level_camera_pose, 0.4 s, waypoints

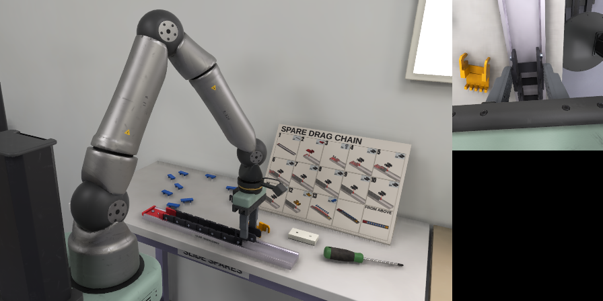R 74 542 916, 0 100 0, -50 0 -87, 42. Base. Camera 603, 1 32 95, 100 -2 0
R518635479500600500450500413042 B500500500

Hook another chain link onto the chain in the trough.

R518636479500600500450500413032
